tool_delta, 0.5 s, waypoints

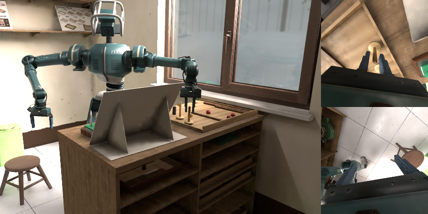R -747 561 1651, 0 100 0, -100 0 10, 110. L 165 375 1424, 0 100 0, -100 0 5, 27. Base. Camera 1244, 0 25 97, 100 -2 0

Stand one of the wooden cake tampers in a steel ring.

L500500500500500500492 B500500500
